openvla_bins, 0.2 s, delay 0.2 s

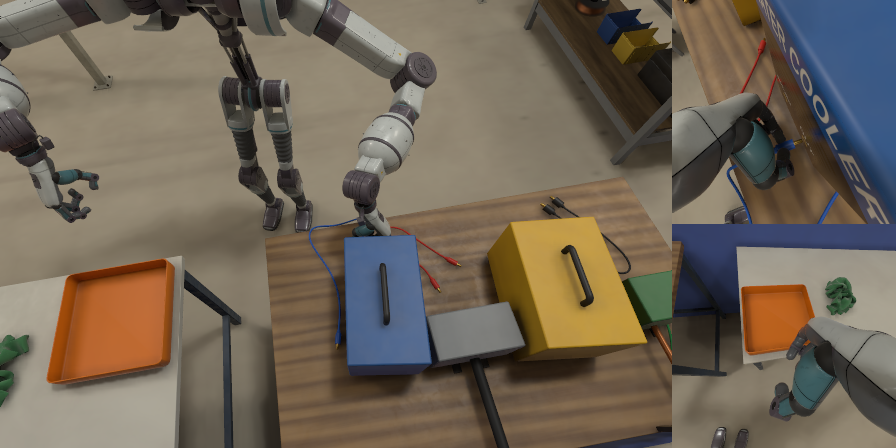R -701 -72 1064, 43 16 89, -31 95 -2, 30, tips 24 23 134, 24 93 136, 9 54 93. L 88 78 1201, -41 65 65, -91 -20 -37, 2, tips 25 -41 134, 27 -71 136, 9 -56 78. Base. Camera 1148, -6 -47 -88

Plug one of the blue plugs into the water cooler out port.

128 128 128 128 128 128 65 128 128 128 128 128 128 128 128 128 127 129 126 131 123 121 0 127 127 127 129 129 127 128 128 128 128 128 128
